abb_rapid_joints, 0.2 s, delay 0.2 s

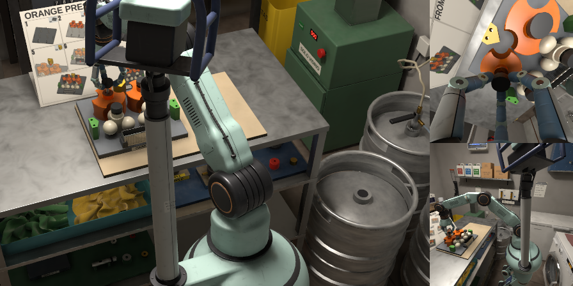R joints -15 37 65 -2 71 -168, 584 155 144, 0 0 -100, -100 -6 0, 30, tips 0 -24 146, 20 11 146, -19 11 146. Torso joints 279. Base. Camera -1016 544 1444, 66 -31 -69, -39 -92 4
MoveAbsJ [-14.9,37.2,64.9,-2.2,70.6,-167.8], vmax, fine, tool0;
g_MoveTo 30.0;
Set_thumb [0.0,-24.2,146.1];
Set_index [19.8,11.0,146.2];
Set_middle [-19.4,10.7,146.1];
Set_torso [279.1];
Set_base [0.0,0.0,0.0];

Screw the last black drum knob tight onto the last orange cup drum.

MoveAbsJ [-15.0,37.5,65.6,-2.3,69.6,-167.6], vmax, fine, tool0;
g_MoveTo 15.1;
Set_thumb [0.0,-14.2,142.1];
Set_index [7.1,4.4,140.3];
Set_middle [-8.4,3.7,141.1];
